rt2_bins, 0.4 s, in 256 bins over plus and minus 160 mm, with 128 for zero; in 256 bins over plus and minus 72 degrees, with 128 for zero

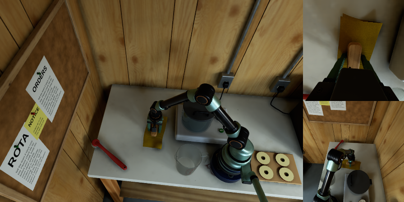R 400 -166 15, 2 -1 -100, -100 8 -2, 50. Camera 365 428 1112, 5 -59 -81, -99 -10 1

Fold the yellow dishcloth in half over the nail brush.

0 129 171 128 128 128 121 95
